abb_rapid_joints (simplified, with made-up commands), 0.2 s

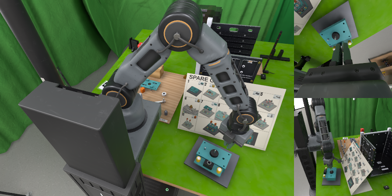R joints 85 33 115 0 33 -56, 99 -409 190, 0 0 -100, -48 -88 -1, 7. Torso joints 592. Base. Camera -363 -300 851, 63 31 -71, 37 -93 -7
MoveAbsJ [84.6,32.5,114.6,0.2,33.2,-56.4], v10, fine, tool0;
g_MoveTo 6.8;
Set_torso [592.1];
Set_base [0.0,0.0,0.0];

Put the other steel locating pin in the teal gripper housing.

MoveAbsJ [85.0,40.6,113.1,0.1,26.3,-56.7], v300, fine, tool0;
g_MoveTo 0.0;
